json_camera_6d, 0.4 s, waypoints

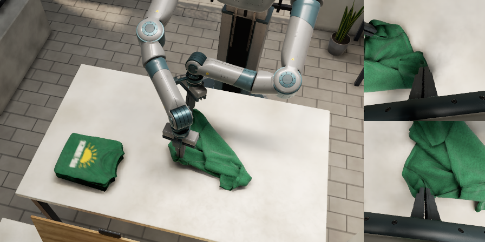R -5 131 1524, -1 55 83, 93 31 -20, 4. L 30 -41 1624, -10 69 72, -56 -63 53, 2. Base. Camera 1405, 0 -55 -84
{"right": {"position": [-0.005, 0.131, 1.524], "rotation": [0.370, -0.774, 0.514, 0.929, 0.312, -0.200], "gripper": 0.004}, "left": {"position": [0.030, -0.041, 1.624], "rotation": [-0.824, 0.348, -0.448, -0.558, -0.635, 0.534], "gripper": 0.002}, "base": [0.000, 0.000, 0.000]}

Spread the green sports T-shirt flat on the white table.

{"right": {"position": [-0.010, 0.130, 1.517], "rotation": [0.386, -0.761, 0.521, 0.922, 0.322, -0.214], "gripper": 0.002}, "left": {"position": [0.036, -0.050, 1.617], "rotation": [-0.818, 0.367, -0.443, -0.569, -0.632, 0.526], "gripper": 0.004}, "base": [0.000, 0.000, 0.000]}
